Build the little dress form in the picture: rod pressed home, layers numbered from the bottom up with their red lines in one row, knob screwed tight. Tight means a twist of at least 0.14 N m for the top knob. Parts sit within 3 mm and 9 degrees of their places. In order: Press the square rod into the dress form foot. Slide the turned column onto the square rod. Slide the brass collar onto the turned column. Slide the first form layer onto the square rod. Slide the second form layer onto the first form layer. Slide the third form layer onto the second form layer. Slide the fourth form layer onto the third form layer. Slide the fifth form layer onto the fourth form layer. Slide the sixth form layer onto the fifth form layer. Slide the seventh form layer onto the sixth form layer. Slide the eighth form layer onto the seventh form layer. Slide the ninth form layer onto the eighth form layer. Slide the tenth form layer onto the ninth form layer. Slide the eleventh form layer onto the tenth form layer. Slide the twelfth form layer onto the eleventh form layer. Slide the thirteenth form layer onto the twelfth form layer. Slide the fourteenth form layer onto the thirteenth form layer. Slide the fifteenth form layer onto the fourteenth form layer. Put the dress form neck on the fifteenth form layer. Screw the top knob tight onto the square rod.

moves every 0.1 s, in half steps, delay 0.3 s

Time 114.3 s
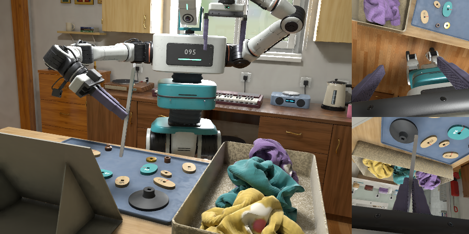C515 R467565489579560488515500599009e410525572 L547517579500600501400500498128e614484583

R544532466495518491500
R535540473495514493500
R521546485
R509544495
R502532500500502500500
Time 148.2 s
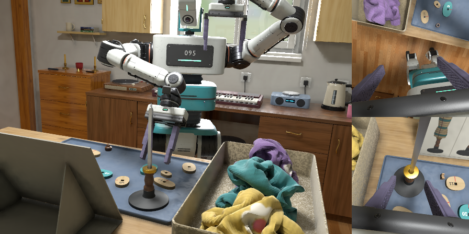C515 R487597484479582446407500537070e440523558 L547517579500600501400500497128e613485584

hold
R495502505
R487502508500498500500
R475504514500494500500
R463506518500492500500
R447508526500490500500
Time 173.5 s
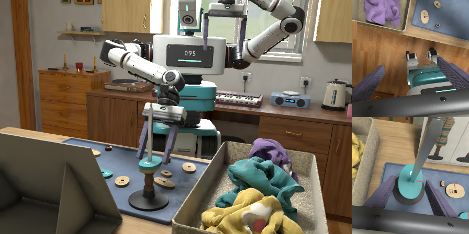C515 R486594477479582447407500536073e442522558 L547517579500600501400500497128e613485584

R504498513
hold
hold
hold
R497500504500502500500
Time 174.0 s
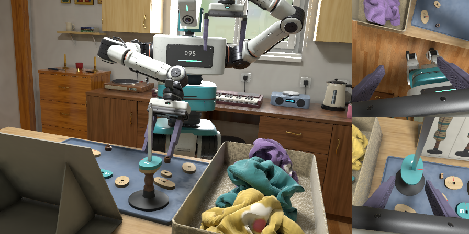C515 R489592485479582447407500536073e441520559 L547517579500600501400500497128e613485584

R495500509500506500500
R487502516500512500500
R480506521500516500500
R471508530500522500500
R466508539500526500500
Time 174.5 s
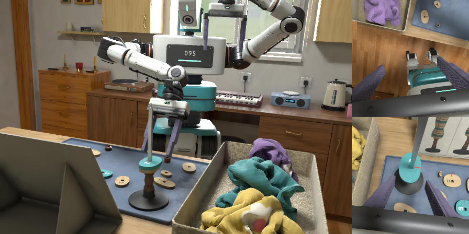C515 R488592486478582447408500540073e440519559 L547517579500600501400500497128e613485584

R458508546500532500500
R454510549500536500500
R453512553502536500500e490498502
R453510553502536500500
R453508553502536500500
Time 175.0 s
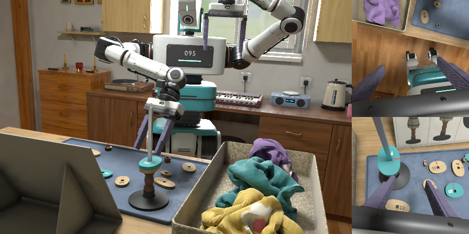C515 R479594497466582454421501561073e437520559 L547517579500600501400500497128e613485584

R453512553502538500500
R452512551500538502500
R453514551500536502500
R453514553502536500500
R453512551502538500500
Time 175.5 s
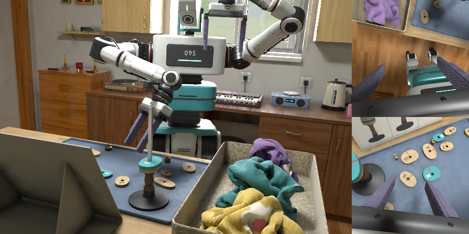C515 R466597511452582469447501585073e433520560 L547517579500600501400500497128e613485584

R452510551500538500500e474502510
R453510551500536500500e476488510
R453512551502536500500
R453514551502536500500
R453514553502534500500e467500517
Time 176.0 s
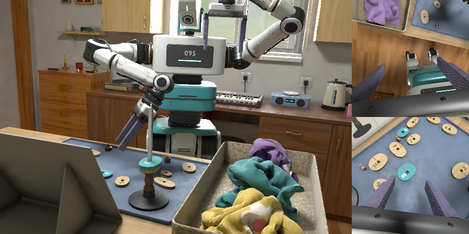C515 R453601526444582487479501598073e426522563 L547517579500600501400500497128e613485584

R455510554500534500500e471484518
R455510554500534500500
R453512553502534500500
R451516555502534500500
R451518553500532500500
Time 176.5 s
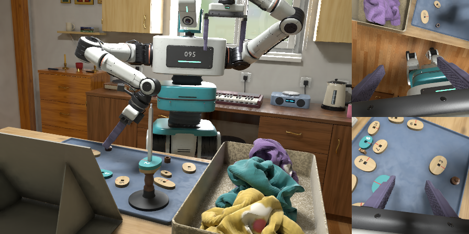C515 R440604540443582506512501599073e417521567 L547517579500600501400500497128e613485584

R451520557500532500500
R450524559502530500500e456506538
R451530555502524500500
R456536548500516500500
R466540539500510500500
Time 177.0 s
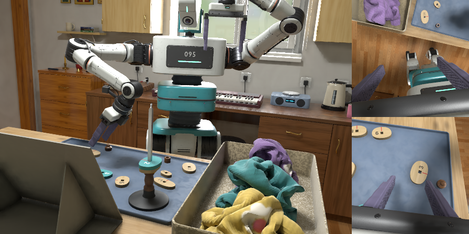C515 R427609556448582524542500591073e405523576 L547517579500600501400500497128e613485584

R473542528500508500500
R483540516500506500500
R491534509
R497526504
R500520502
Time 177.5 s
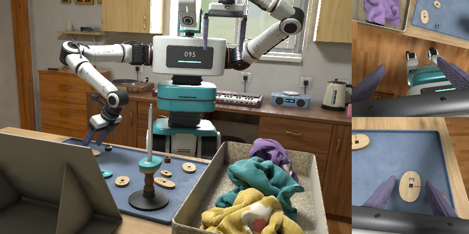C515 R417619567452582531554500584073e396527584 L547517579500600501400500497128e613485584

hold
hold
R500500500500500500475
hold
hold
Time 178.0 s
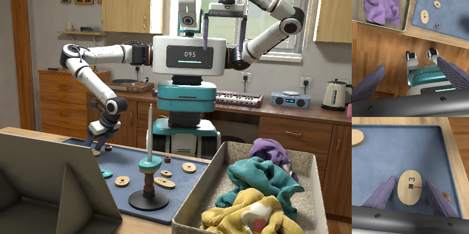C515 R416625568452582531554500584073e397530584 L547517579500600501400500497128e613485584

hold
hold
hold
hold
R500500500500500500490
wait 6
R502492500 Le503494507
R502482500
R500468498
R500456498
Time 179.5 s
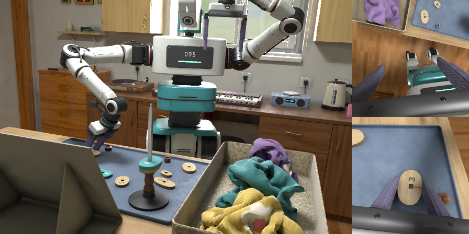C515 R416625568452582531554500584056e397530584 L547517579500600501400500497128e613485584

R507444491500494500500
R513436480500486500500
R522432463502478502500
R532434450502472502500
R540440441500468500500
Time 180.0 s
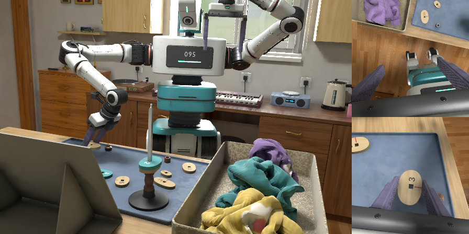C515 R417615567452583530553500585056e395526586 L547517579500600501400500497128e613485585

R544446440500464500500
R543448442500464500500e541462468
R545448442500464500500e545446471
R546448440500464500500
R544448440500464500500
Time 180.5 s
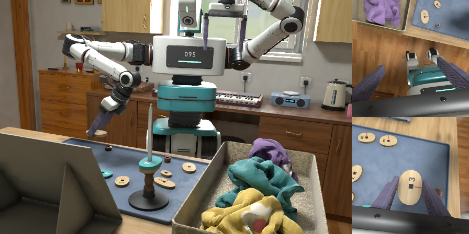C515 R426598553445582516527500596056e402518579 L547517579500600501400500497128e613485585

R542448440500464500500
R544448440498464500500e532468489
R544450440498464500500
R544450440498464500500
R544450440500464500500
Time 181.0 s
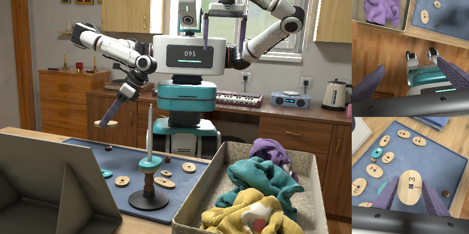C515 R438583537443582497493499600056e413508573 L547517579500600501400500497128e613484585

R544450440500464500500
R544450440498464500500
R542448438498464500500
R542448438500464500500
R541452442500464500500
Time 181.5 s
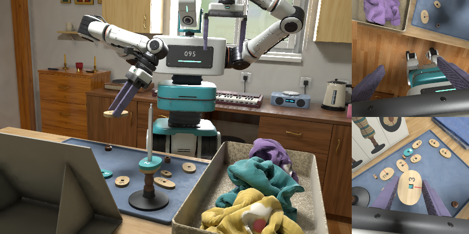C515 R450569520448582478460499592056e421500570 L547517579500600501400500497128e613484585

R543454442498464500500
R544454440498464500500
R546456438498466500500
R546460436498466500500
R549464435498468500500
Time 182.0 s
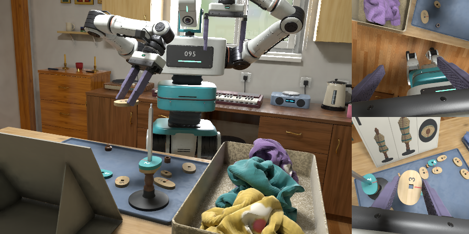C515 R462555504458582461431500573056e427496569 L547517579500600501400500497128e613484585

R549468435498470500500
R547480434498476500500
R544492438498482500500
R537504447498486500500
R529512460498490500500
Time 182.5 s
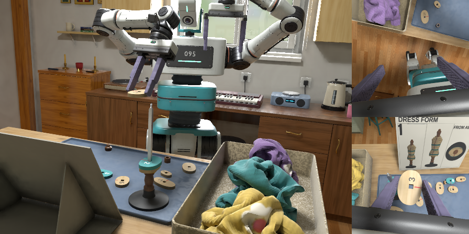C515 R475545486473582450412500548056e436495567 L547517579500600501400500497128e613484585

R518514476498494500500
R510514489
hold
R500504500
hold
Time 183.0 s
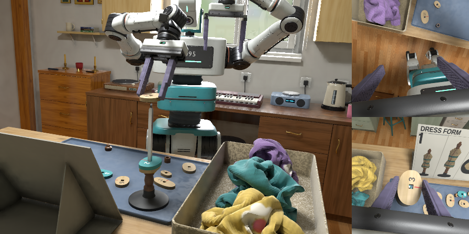C515 R484546473479582447407500538056e447499563 L547517579500600501400500497128e613484585

hold
hold
R498504500
R496506499
R498508500
R500508500
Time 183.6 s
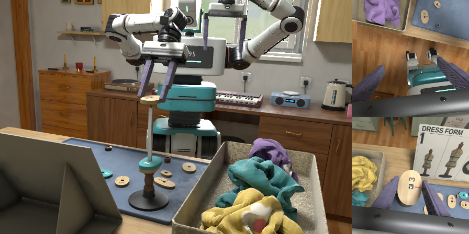C515 R484547473479582447407501537056e447499563 L547517579500600501400500497128e613484585

R500508500
R500508502
R500508500
R498508500
R500508500
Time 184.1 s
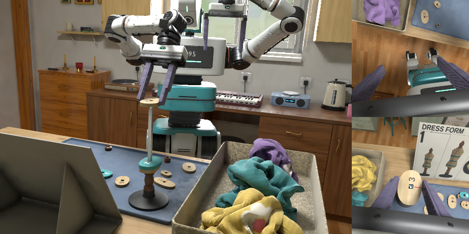C515 R484549473479582447407500537056e446500562 L547517579500600501400500497128e613484585

R500508500
R500508500
R500508500
R500510500
R500510500
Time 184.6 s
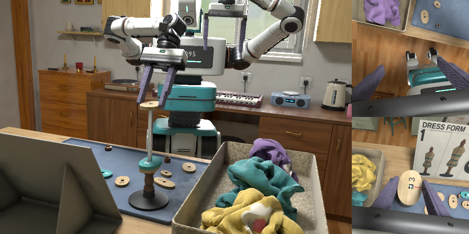C515 R484551473479582447407501537056e446501562 L547517579500600501400500497128e613484585

R500510500
R500510500
hold
hold
hold
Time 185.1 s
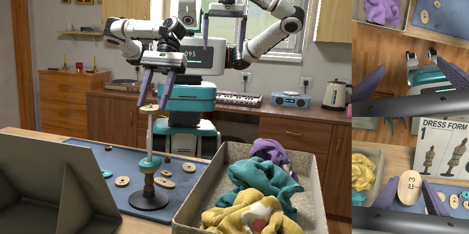C515 R484554473479582447407501537056e445502562 L547517579500600501400500497128e613484585

R500502502
R500508502
R500516500
R500522500
R500528500
R500534500
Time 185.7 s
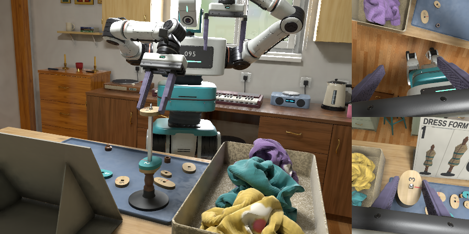C515 R484556473479582446407501537056e445503562 L547517579500600501400500497128e613484585

R500542500
R500548502
R500554502
R500558500
R500556500502500500500
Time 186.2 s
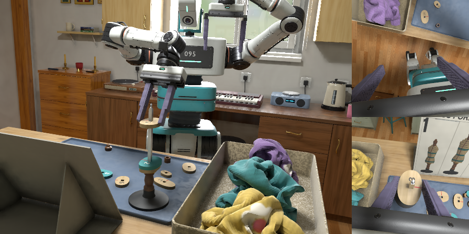C515 R484565473479582447407500537056e444506561 L547517579500600501400500497128e613484585

R500552500
R498548500
R498546500
R500542500
R500536500
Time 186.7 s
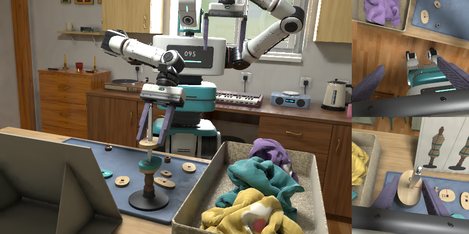C515 R484580473479582447407500537056e444513559 L547517579500600501400500497128e613484585

R500528500
R500522500
R502516500
R502512500
hold
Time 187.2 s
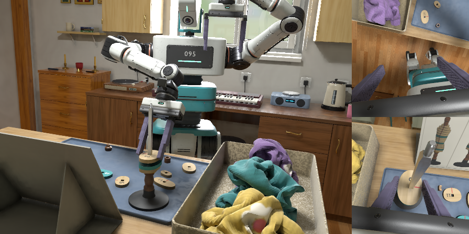C515 R484590473479582447407500537056e444518558 L547517579500600501400500497128e613484585

R500502502
hold
hold
R500502500500500500514
hold
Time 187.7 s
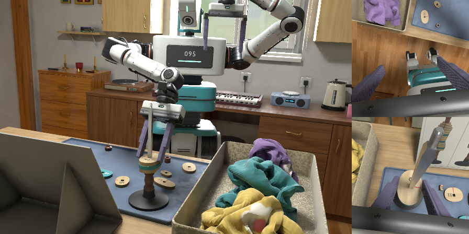C515 R484592473479582447407500537056e445520558 L547517579500600501400500497128e613484585

hold
hold
R500498500
R501496504
R504494511
R507492519
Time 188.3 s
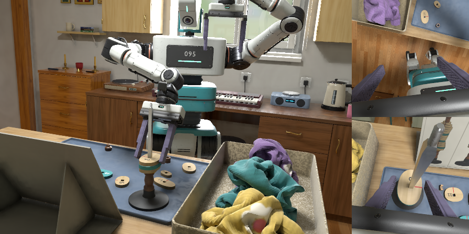C515 R484592473479582447407500537070e445520558 L547517579500600501400500497128e613484585

R510490528
R514488539
R517484545
R516486543
R515490535
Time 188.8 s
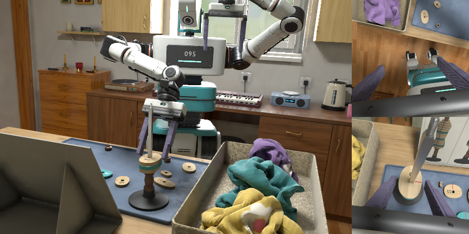C515 R486591477479582447407500537070e443518558 L547517579500600501400500497128e613484585

R511494522
R506496513
hold
R500500502
hold
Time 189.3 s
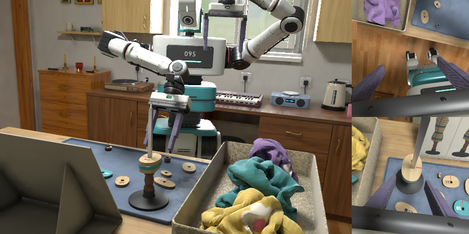C515 R490587487479582446407500537070e441514559 L547517579500600501400500497128e613484585

hold
R493500503
R487502508
R475502514
R465504519
R452504525
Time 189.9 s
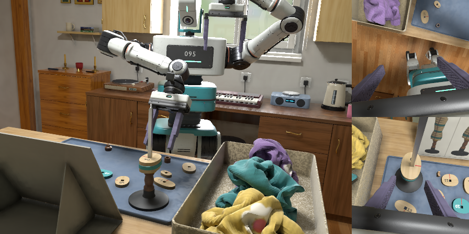C515 R489587488479582447407500537070e440514560 L547517579500600501400500497128e613484585

R439506529
R425512529500502500500
R413520527502504500500
R408528518502504500500
R410534508500502500496
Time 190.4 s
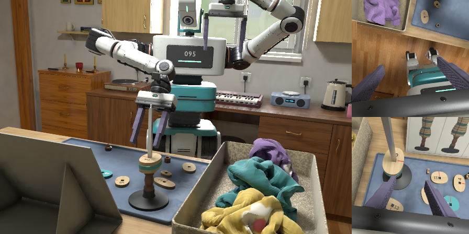C515 R476589495479582446407500537070e428513563 L547517579500600501400500497128e613484585

R411540502500502500500
R412540496502504500500
R414540495502504500506
R418540495
R419542498500502502500
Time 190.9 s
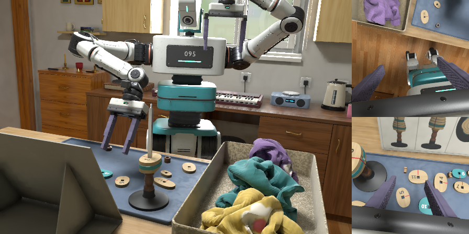C515 R451597498478582447408501540070e410516573 L547517579500600501400500497128e614484585

R423542498
R431546499498502500500e476514523
R439548503 Le498502500
R455548505500502500500e488518512
R471548506
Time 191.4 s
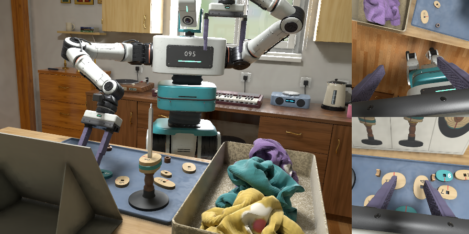C515 R429609497476582448409500542066e399522581 L547517579500600501400500497128e613484585

R486538502
R495538503
R500526500
R500518500
R500508500
